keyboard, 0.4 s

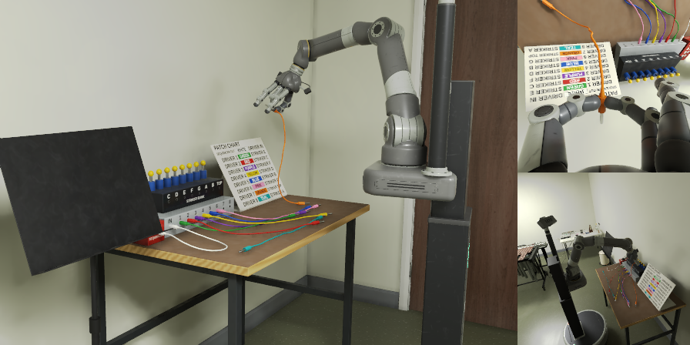R 64 133 2451, -48 88 1, -49 -25 -84, 5, tips 0 -17 157, 30 95 177, 0 10 160, -30 95 177. Base. Camera 545, 0 16 99, 100 -1 0

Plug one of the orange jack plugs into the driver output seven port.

> a2 f1 s1 x5
